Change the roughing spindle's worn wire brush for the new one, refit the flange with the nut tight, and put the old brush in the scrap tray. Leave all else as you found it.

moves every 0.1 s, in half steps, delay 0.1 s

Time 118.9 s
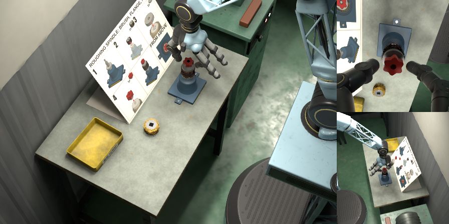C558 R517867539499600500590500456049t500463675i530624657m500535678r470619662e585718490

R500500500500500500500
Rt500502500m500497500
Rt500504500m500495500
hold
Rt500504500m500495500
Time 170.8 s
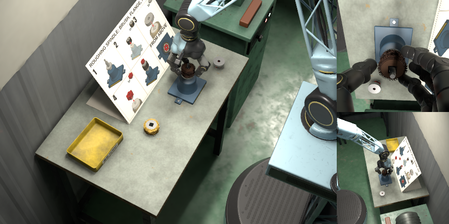C558 R518878539500600500413500549059t500458676i530522678m500540678r470523678e587722510

Rt500521495i500491497m500489498r500491497
Ri500491497r500490497
Rt500520495i500489497m500488498r500488497
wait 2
R500496500m500489498
R500492500
R500488502
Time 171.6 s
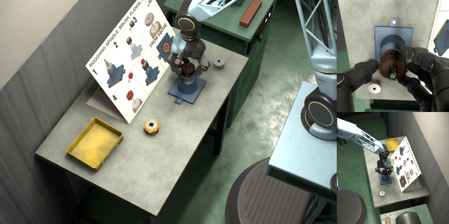C558 R518878539500600500413500549053t500462676i530521678m500538678r470521678e587721509

R500486502
hold
hold
hold
R500488500
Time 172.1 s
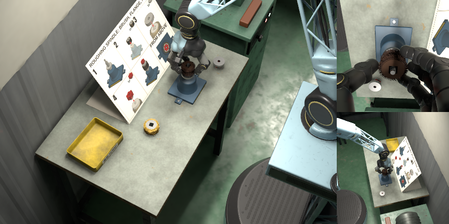C558 R518876539500600500413500549053t500462676i530521678m500538678r470521678e589721508

R498478500
R498472500
R500472502
R500472502
R500472500
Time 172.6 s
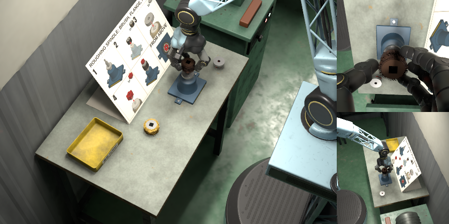C558 R518870539500600500413500549053t500462676i530521678m500538678r470521678e591719506

R502472500
R502470500
R500472500
R497474495500498500500
R484478479500488500500
